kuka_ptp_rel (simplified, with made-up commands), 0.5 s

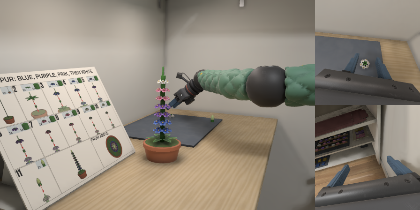R joints -35 -1 0 143 1 -50 -2, 454 -243 565, 84 0 -54, 0 -100 0, 110. L joints 86 11 -91 65 44 -57 -117, 1091 -89 821, 76 -8 -65, -10 -99 0, 49. Torso joints 480. Base. Camera 492 1173 1082, 46 -87 -18, -88 -47 1

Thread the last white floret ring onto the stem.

L: PTP_REL {A1 -1.87, A2 -0.36, A3 -0.52, A4 -1.04, A5 -1.75, A6 1.54, A7 0.85}
